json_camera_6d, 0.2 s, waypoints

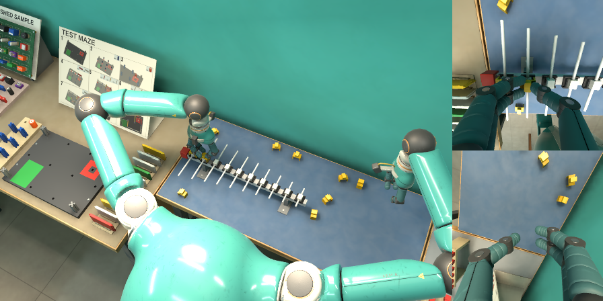R 469 117 1222, 5 57 82, 8 -82 56, 24, tips 0 -21 146, 12 20 147, -12 20 147. L -71 10 1417, 5 56 83, 87 38 -31, 7, tips 0 12 145, 12 -11 145, -12 -11 145. Base. Camera 1262, -5 -57 -82
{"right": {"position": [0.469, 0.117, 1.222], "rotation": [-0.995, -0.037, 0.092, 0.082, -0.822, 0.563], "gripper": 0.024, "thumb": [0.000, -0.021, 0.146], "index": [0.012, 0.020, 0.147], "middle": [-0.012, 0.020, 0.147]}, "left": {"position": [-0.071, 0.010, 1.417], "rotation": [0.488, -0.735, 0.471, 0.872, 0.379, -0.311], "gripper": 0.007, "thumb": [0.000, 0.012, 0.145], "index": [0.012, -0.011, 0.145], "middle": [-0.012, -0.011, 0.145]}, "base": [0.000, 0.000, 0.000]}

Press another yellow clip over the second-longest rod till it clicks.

{"right": {"position": [0.470, 0.116, 1.224], "rotation": [-0.995, -0.037, 0.091, 0.083, -0.822, 0.564], "gripper": 0.024, "thumb": [0.000, -0.021, 0.146], "index": [0.012, 0.020, 0.147], "middle": [-0.012, 0.020, 0.147]}, "left": {"position": [-0.070, 0.011, 1.421], "rotation": [0.496, -0.727, 0.475, 0.867, 0.380, -0.323], "gripper": 0.000, "thumb": [0.000, 0.002, 0.141], "index": [0.012, -0.003, 0.143], "middle": [-0.012, -0.003, 0.143]}, "base": [0.000, 0.000, 0.000]}
